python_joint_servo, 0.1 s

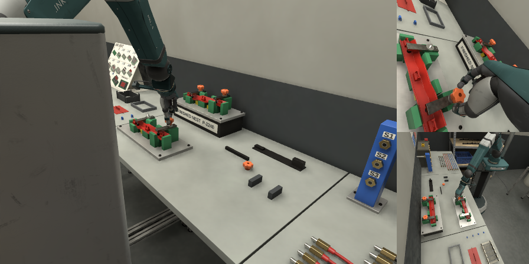R joints 49 47 93 3 0, 490 -480 92, 0 0 -100, 65 -76 0, 18, tips 9 24 124, 22 71 125, 7 43 72. Torso joints 736. Base. Camera -302 -76 445, 75 -51 -42, -55 -83 3
arm.servo_j([0.863, 0.829, 1.619, 0.050, -0.001])
arm.gripper.move(0.018)
arm.move_thumb(0.009, 0.024, 0.124)
arm.move_index(0.022, 0.071, 0.125)
arm.move_middle(0.007, 0.043, 0.072)
torso.move(0.736)
base.move(0.000, 0.000, 0.000)

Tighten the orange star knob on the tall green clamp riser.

arm.gripper.move(0.007)
arm.move_thumb(-0.003, 0.033, 0.124)
arm.move_index(0.033, 0.063, 0.125)
